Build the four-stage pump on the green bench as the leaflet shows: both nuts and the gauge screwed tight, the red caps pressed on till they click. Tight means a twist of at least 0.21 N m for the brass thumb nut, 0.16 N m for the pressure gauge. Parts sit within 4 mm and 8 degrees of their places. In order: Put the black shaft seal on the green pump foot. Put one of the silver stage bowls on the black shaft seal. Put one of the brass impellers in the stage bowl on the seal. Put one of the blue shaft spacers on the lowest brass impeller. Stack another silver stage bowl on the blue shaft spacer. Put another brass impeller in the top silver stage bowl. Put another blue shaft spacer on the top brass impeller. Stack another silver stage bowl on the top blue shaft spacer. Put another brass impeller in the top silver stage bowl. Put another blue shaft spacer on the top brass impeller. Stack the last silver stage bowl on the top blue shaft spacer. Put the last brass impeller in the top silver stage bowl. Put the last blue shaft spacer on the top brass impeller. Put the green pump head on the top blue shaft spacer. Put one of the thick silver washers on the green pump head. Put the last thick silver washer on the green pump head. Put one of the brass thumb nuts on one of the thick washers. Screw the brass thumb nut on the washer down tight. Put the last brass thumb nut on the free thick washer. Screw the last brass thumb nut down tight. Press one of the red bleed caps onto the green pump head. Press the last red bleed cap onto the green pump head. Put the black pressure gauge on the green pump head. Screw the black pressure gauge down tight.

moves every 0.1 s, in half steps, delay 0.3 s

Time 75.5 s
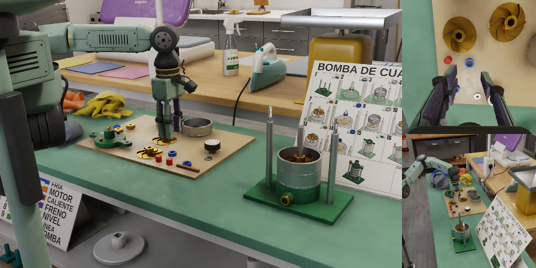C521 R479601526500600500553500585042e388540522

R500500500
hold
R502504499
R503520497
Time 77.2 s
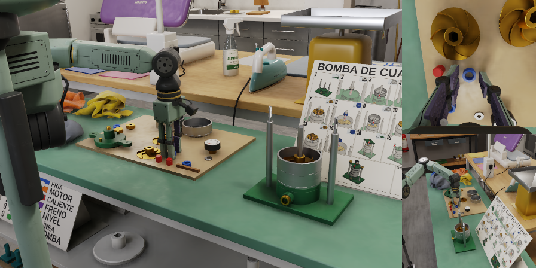C521 R478617526500600500552500585031e388546524

hold
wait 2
R500478503
R498456504
R500446503
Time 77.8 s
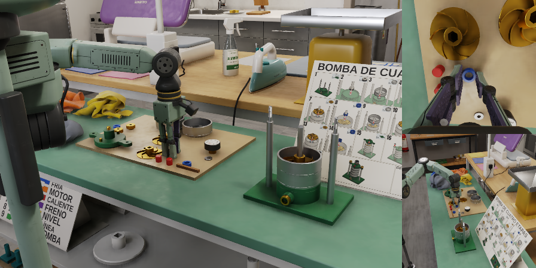C521 R479617526500600500552500585023e389546524

R503452500
R504470499
hold
R500500500
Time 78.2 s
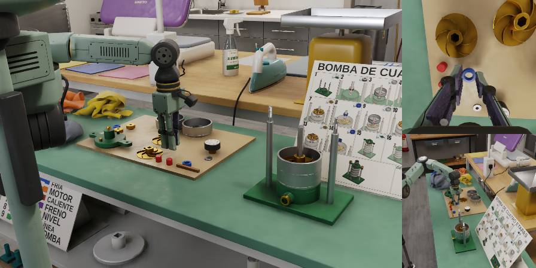C521 R478610527500600500552500585023e388543523

hold
R500496500
R505476496
R513454491500504500500
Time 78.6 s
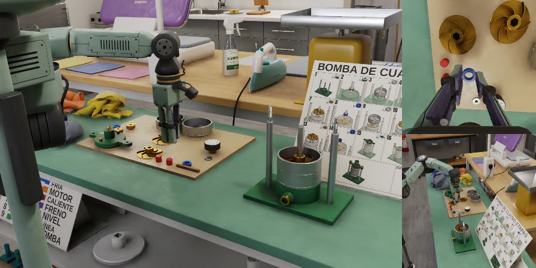C521 R479606527500600500552500585023e388541523

R532442472501522502500
R550440454500540500500
R563442442500546500500
R568444438500548500500
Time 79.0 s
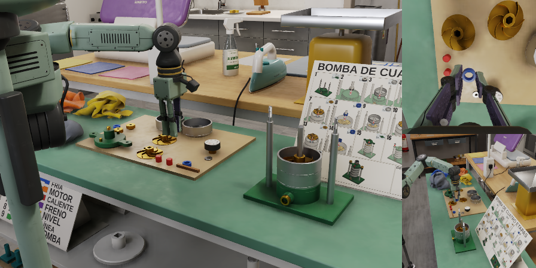C521 R481599525500600500555500584023e389539523

R568448438500546500500
R569450439500546500500
R570452441500546500500
R573450438499546498500
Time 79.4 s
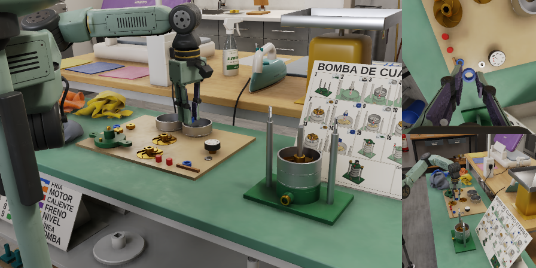C521 R494587513500600501580500560023e403534525

R572448437500546500500
R572448437500548500500
R572448437500548500500
R566454439499546498500
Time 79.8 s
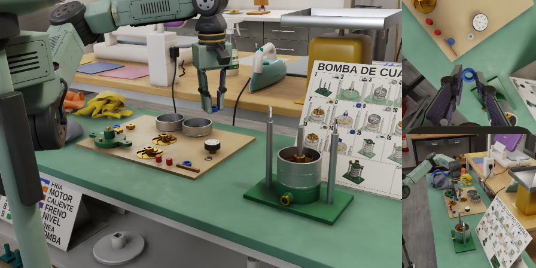C521 R510576500500600500595500530023e421530525

R568464438499548498500
R572474434500548500500
R574488432502546499500
R577494430500546497500
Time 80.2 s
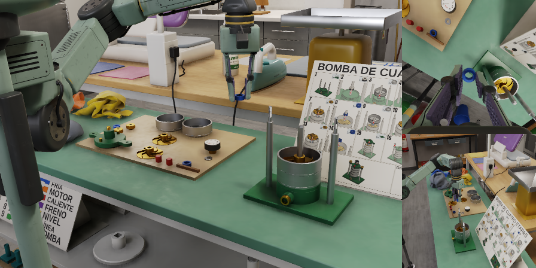C521 R525565486500600500600500494023e441526520

R577498430499546498500
R577506433500544500500
R561522449500534497500
R542536469500522497500
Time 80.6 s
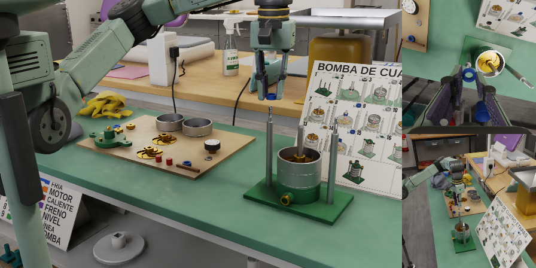C521 R541562472499600500592500460023e461527512

R520544490
R506542500
R498528501
R498510501
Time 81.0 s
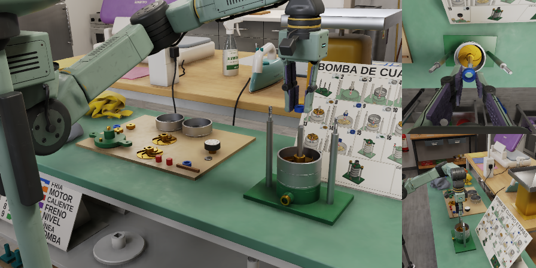C521 R552567462499600500581500441023e476530503

hold
hold
R501508502
R501516502
R501520502500502500500
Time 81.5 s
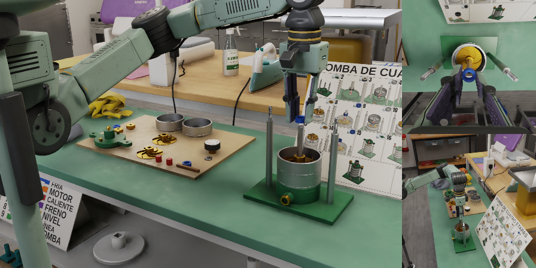C521 R553572462500600500581500441023e476533505

R501516502
R501516502
R500514500
R500508500
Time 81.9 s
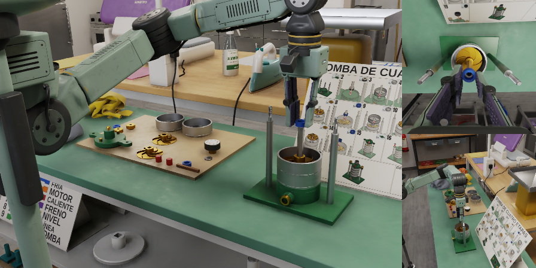C521 R553575463500600500580500441023e476534505

hold
R500500500
hold
R500504500
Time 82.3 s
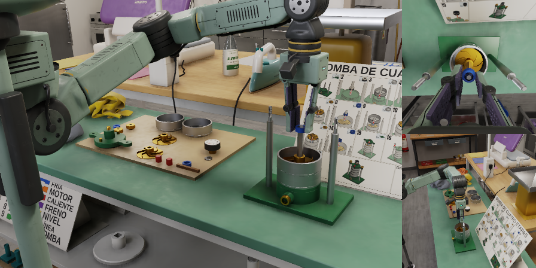C521 R553578463500600500580500440023e476535506

R502524499
R502546499
R500556500
R497552503
R498538501
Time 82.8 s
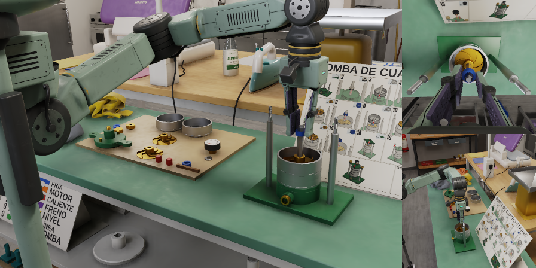C521 R553581463500600500580500440023e476536506

R498524501
R499514498
hold
hold
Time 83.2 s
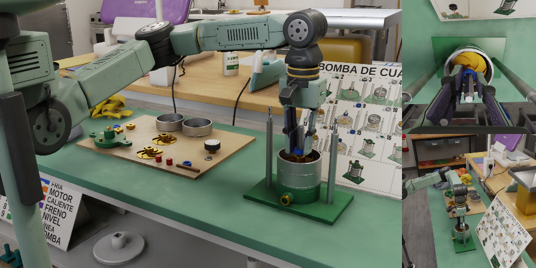C521 R553591463500600500580500440022e476541508

hold
R498500501500500500515
R498500501500500500513
hold
hold
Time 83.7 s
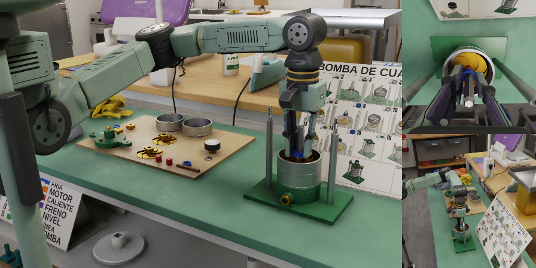C521 R553592463500600500580500440022e476542509

hold
hold
hold
hold
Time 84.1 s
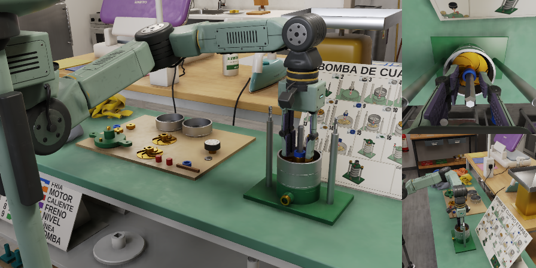C521 R553592463500600500580500440035e476542509

R502472499
R502442499
R500414500
R498400504500500500540
R494398511500498500540
R484410522500496500540
